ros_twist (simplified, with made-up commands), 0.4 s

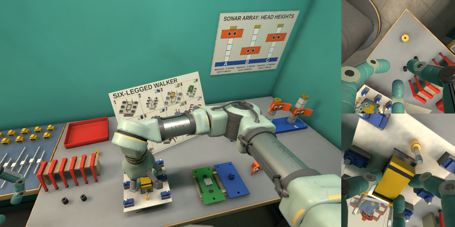R 432 3 84, 14 -1 -99, 1 100 -1, 36, tips 0 -32 147, 19 12 145, -19 13 145. L 344 294 224, 0 0 -100, 36 93 0, 28, tips 0 23 147, 19 -11 147, -19 -11 147. Base. Head -13 38. Camera 110 -18 603, 76 -18 -62, -23 -97 0

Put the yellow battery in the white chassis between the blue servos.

right_twist: {linear: {x: 0.001, y: 0.002, z: -0.022}, angular: {x: -0.07, y: -0.02, z: -0.05}}
right_gripper: {position: 0.021}
right_thumb: {thumb_x: 0.000, thumb_y: 0.000, thumb_z: 0.000}
right_index: {index_x: 0.000, index_y: 0.000, index_z: 0.000}
right_middle: {middle_x: 0.000, middle_y: 0.000, middle_z: 0.000}
left_twist: {linear: {x: 0.000, y: 0.000, z: 0.000}, angular: {x: 0.00, y: 0.00, z: 0.00}}
left_gripper: {position: 0.028}
left_thumb: {thumb_x: 0.000, thumb_y: 0.000, thumb_z: 0.000}
left_index: {index_x: 0.000, index_y: 0.000, index_z: 0.000}
left_middle: {middle_x: 0.000, middle_y: 0.000, middle_z: 0.000}
cmd_vel: {linear: {x: 0.000, y: 0.000}, angular: {z: 0.000}}
head: {pan: 0.00, tilt: 0.00}
